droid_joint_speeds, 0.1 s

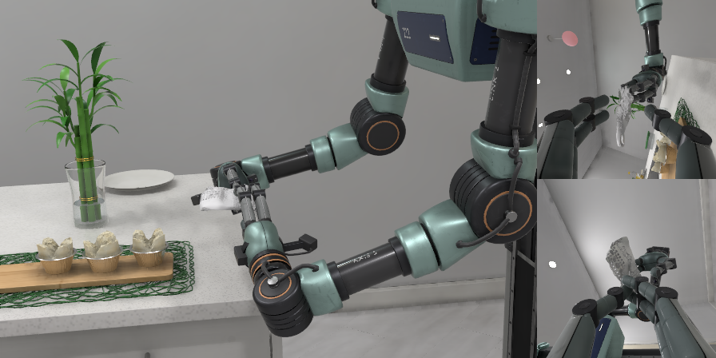R joints 1 16 75 115 -97 92, 408 -128 1078, 0 98 18, -26 17 -95, 0, tips 0 0 143, 12 2 146, -12 4 148. L joints -3 -9 73 -80 87 70, 400 -56 1065, 12 -95 30, 0 -30 -95, 48, tips 0 33 145, 12 -31 146, -12 -31 146. Torso joints 897. Camera 485 1097 1415, -10 -96 -25, -99 12 -4

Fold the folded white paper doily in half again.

[-0.01, -0.10, 0.00, -0.09, 0.02, -0.02, 1.00, 0.000, 0.000, 0.000, 0.000, 0.000, 0.000, 0.000, 0.000, 0.000, 0.00, 0.00, 0.00, -0.01, 0.00, 0.00, 0.62, 0.000, 0.000, 0.000, 0.000, 0.000, 0.000, 0.000, 0.000, 0.000, 0.000]
